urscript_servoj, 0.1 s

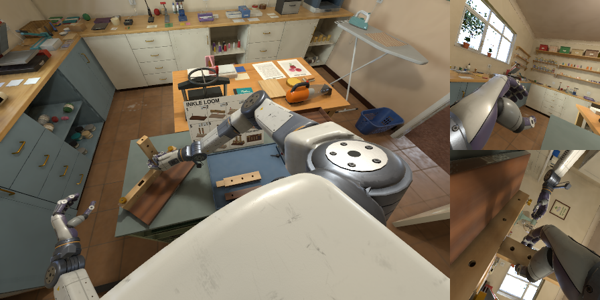R joints 65 28 -119 75 -108 -33 100, 607 -11 990, 89 38 -24, -39 92 1, 38, tips 15 20 124, 23 73 125, 6 73 125, -10 43 56, -22 41 51. L joints -1 10 15 78 -56 36 116, 581 290 1007, 68 -67 -31, -70 -46 -55, 46, tips 15 -16 124, 20 -77 125, 4 -77 125, -13 -78 121, -28 -80 109. Torso joints 911. Base. Camera 107 -43 1611, 45 -34 -83, -61 -79 0
servoj([1.1367, 0.4882, -2.0770, 1.3156, -1.8896, -0.5751, 1.7504]) # right
rq_move(154) # right
set_thumb([0.015, 0.020, 0.124]) # right
set_index([0.023, 0.073, 0.125]) # right
set_middle([0.006, 0.073, 0.125]) # right
set_ring([-0.010, 0.043, 0.056]) # right
set_little([-0.022, 0.041, 0.051]) # right
servoj([-0.0187, 0.1669, 0.2665, 1.3568, -0.9837, 0.6199, 2.0177]) # left
rq_move(133) # left
set_thumb([0.015, -0.016, 0.124]) # left
set_index([0.020, -0.077, 0.125]) # left
set_middle([0.004, -0.077, 0.125]) # left
set_ring([-0.013, -0.078, 0.121]) # left
set_little([-0.028, -0.080, 0.109]) # left
set_torso([0.911])
set_base([0.000, 0.000, 0.0000])

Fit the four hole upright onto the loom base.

servoj([1.1325, 0.4842, -2.0786, 1.3062, -1.8906, -0.5770, 1.7525]) # right
rq_move(194) # right
set_thumb([0.016, 0.039, 0.119]) # right
set_index([0.023, 0.063, 0.123]) # right
set_middle([0.006, 0.064, 0.123]) # right
set_ring([-0.010, 0.043, 0.055]) # right
set_little([-0.021, 0.042, 0.052]) # right
servoj([-0.0174, 0.1668, 0.2659, 1.3554, -0.9842, 0.6194, 2.0175]) # left
rq_move(132) # left
set_middle([0.004, -0.078, 0.125]) # left
set_ring([-0.013, -0.077, 0.121]) # left
set_little([-0.028, -0.080, 0.110]) # left
set_base([0.000, 0.000, -0.0003])
